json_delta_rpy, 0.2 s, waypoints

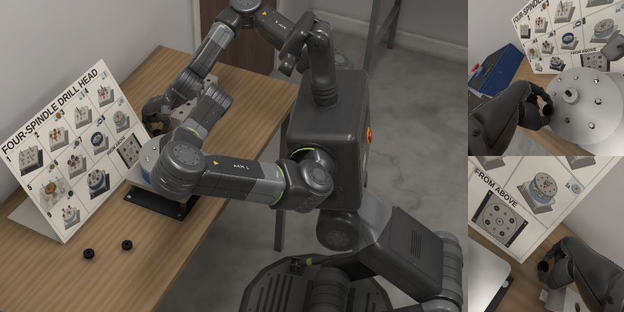R 544 -114 20, 0 1 -100, 99 -17 0, 11, tips 15 29 124, 15 66 125, 6 45 63, -10 43 56, -22 41 51. L 407 118 131, 0 0 -100, -86 -50 0, 6, tips 4 -32 124, 25 -62 125, 7 -44 70, -10 -42 61, -22 -41 56. Camera -45 1357 1391, 17 -71 -68, -97 -23 0

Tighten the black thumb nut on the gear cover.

{"right": {"position": {"x": 0.1, "y": 0.2, "z": -0.2}, "grip": 0.00, "thumb": {"thumb_x": 1.0, "thumb_y": 10.2, "thumb_z": -2.7}, "index": {"index_x": 1.1, "index_y": -8.7, "index_z": -2.1}, "middle": {"middle_x": 0.0, "middle_y": 0.0, "middle_z": -0.1}, "ring": {"ring_x": -0.4, "ring_y": -0.4, "ring_z": 0.1}, "little": {"little_x": 0.7, "little_y": -0.9, "little_z": 0.9}}, "left": {"position": {"x": -0.1, "y": 0.7, "z": -0.2}, "rotation": {"roll": 0.0, "pitch": 0.0, "yaw": -0.1}, "grip": 0.00, "thumb": {"thumb_x": -4.0, "thumb_y": -4.0, "thumb_z": 0.0}, "index": {"index_x": 3.0, "index_y": 3.0, "index_z": 0.0}, "middle": {"middle_x": 0.0, "middle_y": 0.0, "middle_z": 0.1}, "little": {"little_x": 0.2, "little_y": 0.0, "little_z": 0.1}}}
